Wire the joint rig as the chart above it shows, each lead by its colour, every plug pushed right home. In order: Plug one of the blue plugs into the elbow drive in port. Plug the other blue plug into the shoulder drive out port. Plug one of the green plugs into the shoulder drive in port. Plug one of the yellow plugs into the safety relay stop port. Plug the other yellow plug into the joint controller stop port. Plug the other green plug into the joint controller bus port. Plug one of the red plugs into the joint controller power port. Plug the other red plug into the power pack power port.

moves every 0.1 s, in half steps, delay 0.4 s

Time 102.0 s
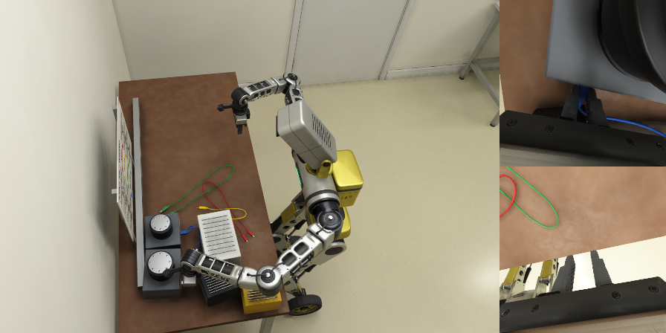C554 R512883575500600500483500598027e568847616 L465917404487599499494500600014e539852382

hold
L493496494
L494494496
L492492497
L493492499
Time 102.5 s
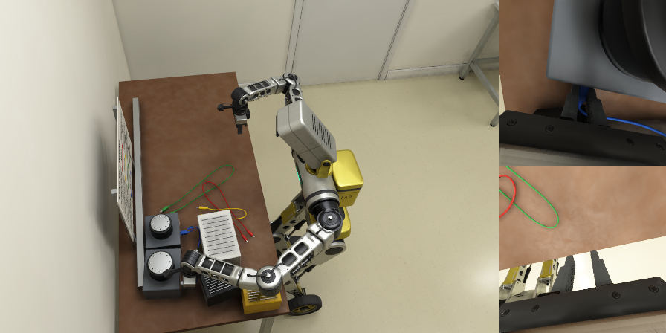C554 R512884575501600500483500598027e568847616 L465917404488599499494500600014e539852382

L493494503
L493494505
L492496506
L493498505
L496502502
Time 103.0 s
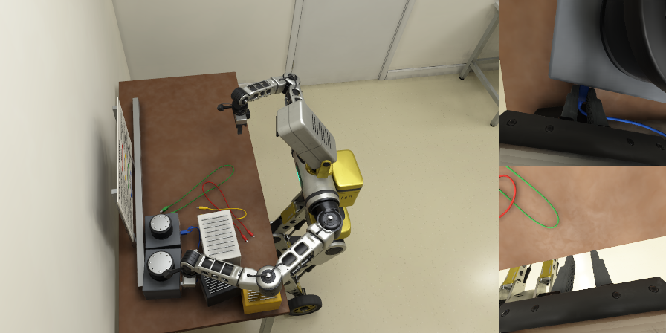C554 R512883575501600500483500598027e568847616 L465917404488599499494500600014e539852382

hold
L496502500500500500500
L494502500
L494500500
L494500500
L494500500500500500500
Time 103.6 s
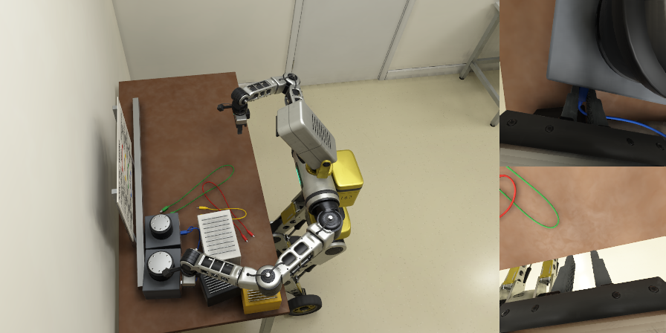C554 R512883575501600500483500598027e568847616 L464916404487599499493500600014e539851383

L492500501
L491502499500500500500
L491500499500500500500
hold
L491502499
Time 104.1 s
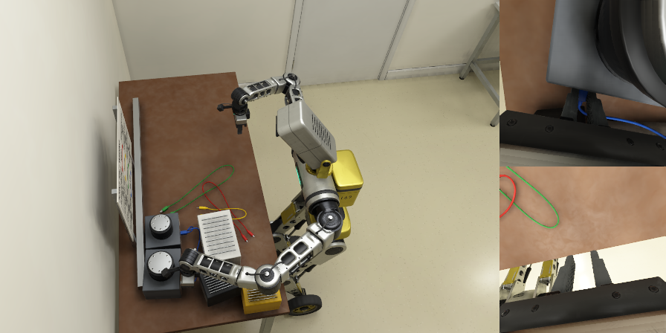C554 R512884575501600500483500598027e568847616 L463916404488599499493501600014e538852383

L491502499500498500500
L489500500
L488500498500500500500
hold
L488502498500500500500
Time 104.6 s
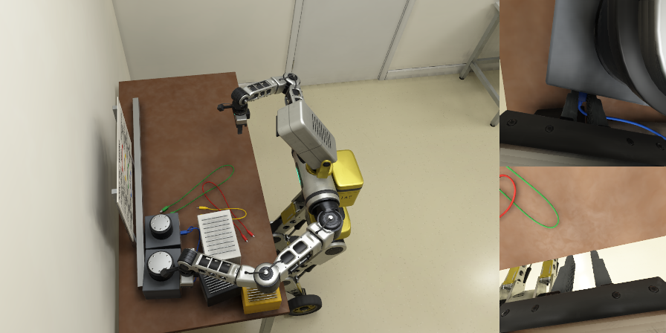C554 R512883575500600500483500598027e568847616 L463916404489599499493501600014e537852385

hold
L488500498500500500500
L491500499
L491502499500500500500
L491502499500500500500
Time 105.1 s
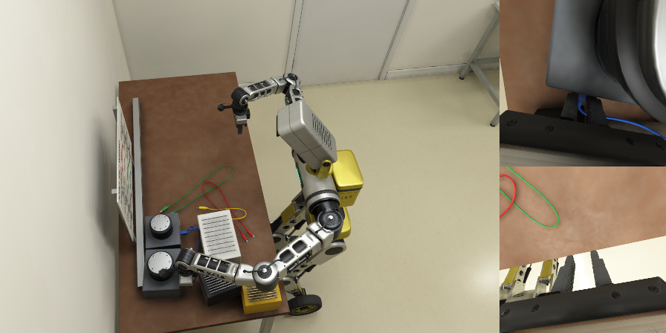C554 R512883575500600500483500598027e568847616 L462916404492600499493501600014e536851386

L489502500500500500500
L489502500500500500500
L488502498
L488502498501500502500
L489500500502500499500
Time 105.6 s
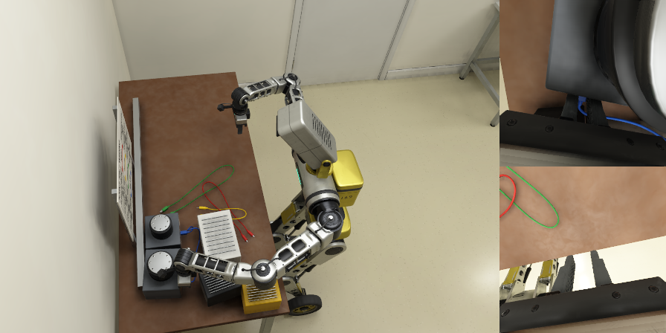C554 R512883575500600500483500598027e568847616 L462916404494600499493501600014e534851388

hold
L497502499500500500500
hold
hold
hold
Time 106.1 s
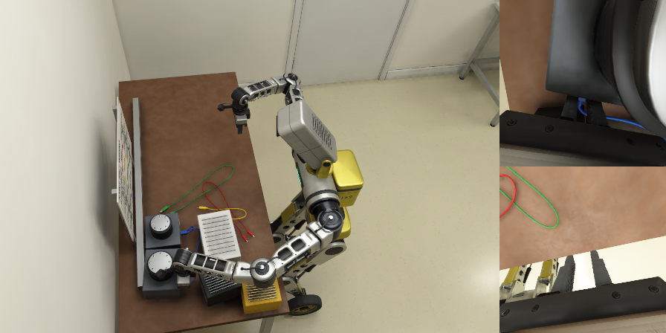C554 R512883575500600500483500598027e568847616 L462916404496600500493500600014e534852389

hold
hold
L500502500
hold
L503502501
L504502500
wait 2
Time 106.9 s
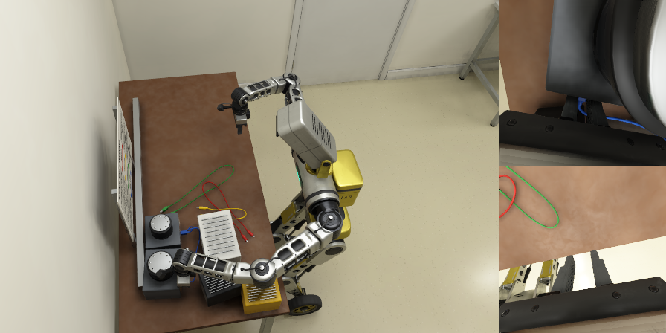C554 R512884575501600500483500598027e568847616 L462916404496600500493500600014e534851389

hold
hold
hold
L503502501501500497514
hold
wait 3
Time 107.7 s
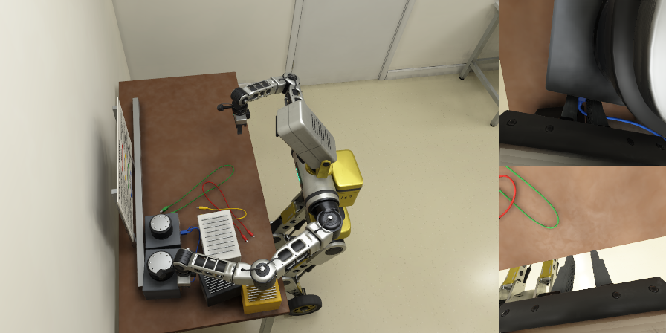C554 R512884575501600500483500598027e568847616 L462916404495600500493500600014e534851388

L504490500
L509480501
L512466504
L515458505
L514452507505496502500
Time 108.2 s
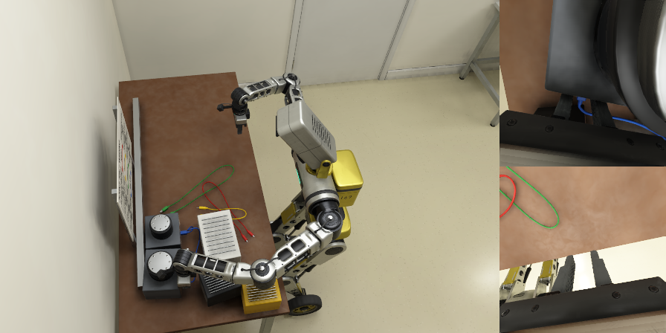C554 R512884575501600500483500598027e568847616 L462916404496600500493500600028e534852388

L515454511510492504500
L513456516514490507500
L510458520514490507500
L508462520513492505500
L508468520510494504500
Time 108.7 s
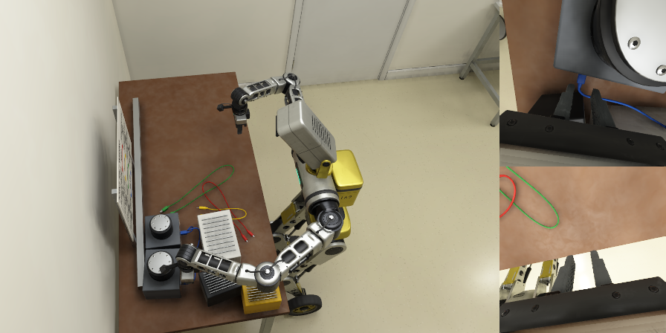C554 R512884575501600500483500598027e568847616 L466905406494600502491497600028e537847384

L506476515508494503500
L505484511508496503500
L502492506
hold
hold
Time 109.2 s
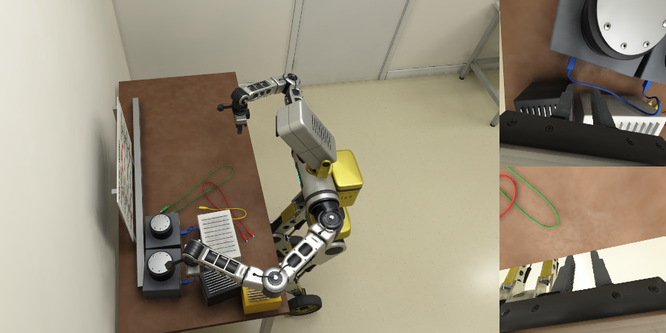C554 R512884575501600500483500598027e568847616 L469895411488598513484486598028e542845378

R492500492500508500500 L500498506
R486500482500516500500 L503496512503500501500
R475502471500524500500 L501494519505500502500
R468504464500530500500 L502492521507498501500
R467504462500534500500 L502490525509500501500
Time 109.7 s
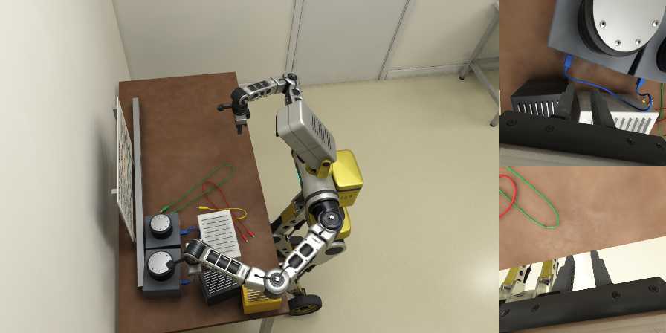C554 R512884575501600500483500599027e568847616 L469893412487598515483483597028e543844377

R469504461500536500500 L503488527510500502500
R469504461500534500500 L503488527508500503500
R467506462500534500500 L504490526508500503500
R465506463499534503500 L505492528508500503500
R465506463499534503500 L504490526507498501500
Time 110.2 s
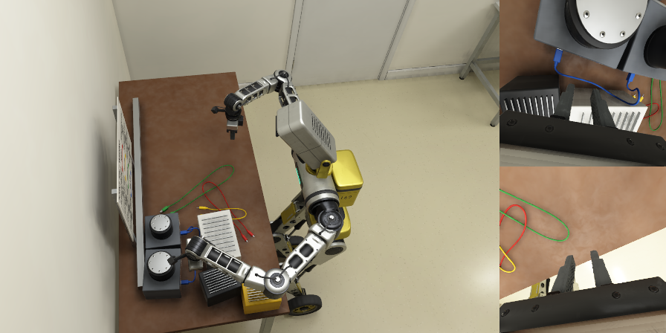C554 R504884566501600500510500599027e558841614 L470891418486597521483476596028e544844377

R465506463500534500500 L503488527509498501500
R467508462500534500500e457478475 L503488527510500502500
R468508464500534500500 L504490524508500503500
R468508464501534502500 L503490523507500501500
R468510464499536503500 L502490525507500501500
